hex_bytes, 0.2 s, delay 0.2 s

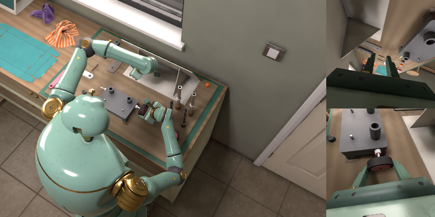R -96 1397 758, -51 70 50, 51 -21 83, 67. L -148 1259 924, -39 80 45, -51 21 -83, 30. Base. Camera 2248, 0 88 48, 100 0 0

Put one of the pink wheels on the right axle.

8068048038008008007C7800800800800800800BAB800800800
